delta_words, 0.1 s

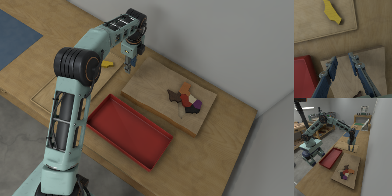R 37 908 661, 1 100 0, 49 0 87, 36. Base. Camera 1015, 11 87 48, 99 -12 0

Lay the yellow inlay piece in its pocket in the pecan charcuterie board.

R left 49 down 3 away 26 tipaway 0 B500500500
